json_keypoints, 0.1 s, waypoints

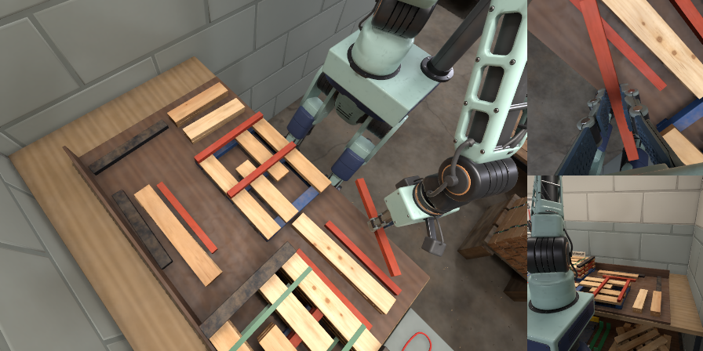R 338 304 939, -1 -1 -100, 86 -51 0, 17. Base. Camera 686 197 1535, -34 -25 -91, -73 68 8
{"arm": {"points": [339.3, 304.6, 1059.3, 322.5, 313.5, 939.3, 354.4, 294.5, 939.2]}, "base": [0.0, 0.0, 0.000]}

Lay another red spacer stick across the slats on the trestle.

{"arm": {"points": [355.4, 274.9, 1085.4, 344.1, 284.4, 965.5, 365.0, 264.5, 965.4]}, "base": [0.5, 0.0, -0.001]}
